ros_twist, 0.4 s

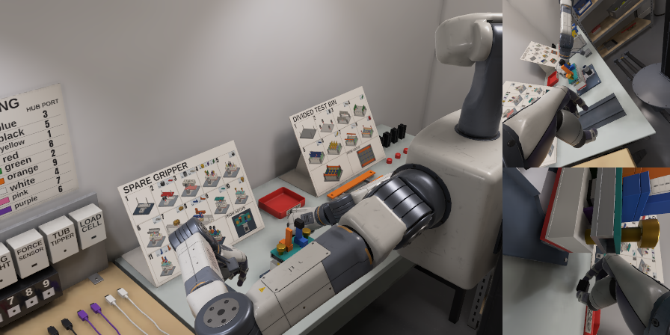R 575 -114 32, 54 -37 -76, 57 82 0, 10, tips 16 29 124, 15 63 125, 6 45 63, -10 43 56, -22 42 51. L 415 297 169, 0 0 -100, -9 100 0, 25, tips 15 -19 124, 15 -74 125, 6 -44 74, -10 -40 66, -21 -39 60. Base. Camera -325 947 1059, 63 -60 -50, -69 -72 0

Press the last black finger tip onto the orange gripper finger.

right_twist: {linear: {x: 0.000, y: -0.002, z: -0.009}, angular: {x: -0.06, y: -0.07, z: 0.01}}
right_gripper: {position: 0.000}
right_thumb: {thumb_x: -0.003, thumb_y: -0.026, thumb_z: 0.010}
right_index: {index_x: -0.006, index_y: 0.026, index_z: 0.012}
right_middle: {middle_x: 0.000, middle_y: 0.000, middle_z: 0.000}
right_ring: {ring_x: 0.000, ring_y: 0.000, ring_z: 0.000}
right_little: {little_x: 0.000, little_y: 0.000, little_z: 0.000}
left_twist: {linear: {x: 0.000, y: 0.000, z: 0.000}, angular: {x: 0.00, y: 0.00, z: 0.00}}
left_gripper: {position: 0.025}
left_thumb: {thumb_x: 0.000, thumb_y: 0.000, thumb_z: 0.000}
left_index: {index_x: 0.000, index_y: 0.000, index_z: 0.000}
left_middle: {middle_x: 0.000, middle_y: 0.000, middle_z: 0.000}
left_ring: {ring_x: 0.000, ring_y: 0.000, ring_z: 0.000}
left_little: {little_x: 0.000, little_y: 0.000, little_z: 0.000}
cmd_vel: {linear: {x: 0.000, y: 0.000}, angular: {z: 0.000}}
